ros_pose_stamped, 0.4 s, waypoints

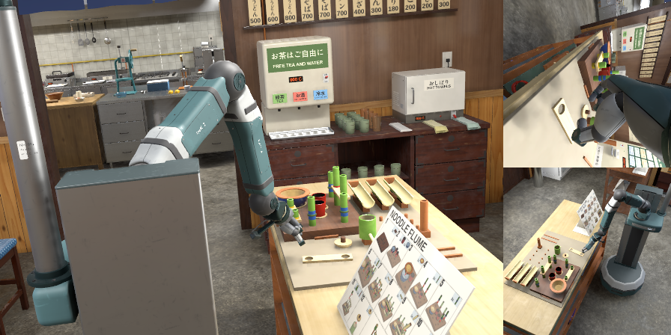R 452 -402 86, -5 -60 -80, 99 -11 2, 27, tips 17 18 106, 17 76 107, 6 44 75. Base. Camera -1006 -117 736, 96 -10 -27, -12 -99 -8
pose: {position: {x: 0.4521, y: -0.4024, z: 0.0862}, orientation: {x: 0.707, y: 0.631, z: -0.229, w: 0.220}}
gripper: {position: 0.0266}
thumb: {thumb_x: 0.0167, thumb_y: 0.0180, thumb_z: 0.1062}
index: {index_x: 0.0165, index_y: 0.0755, index_z: 0.1072}
middle: {middle_x: 0.0060, middle_y: 0.0437, middle_z: 0.0747}
base: {forward: 0.0000, left: 0.0000, turn_left: 0.000}

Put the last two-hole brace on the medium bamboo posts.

pose: {position: {x: 0.4454, y: -0.4980, z: 0.0323}, orientation: {x: 0.731, y: 0.594, z: -0.251, w: 0.222}}
gripper: {position: 0.0269}
thumb: {thumb_x: 0.0166, thumb_y: 0.0187, thumb_z: 0.1067}
index: {index_x: 0.0166, index_y: 0.0754, index_z: 0.1071}
middle: {middle_x: 0.0060, middle_y: 0.0437, middle_z: 0.0739}
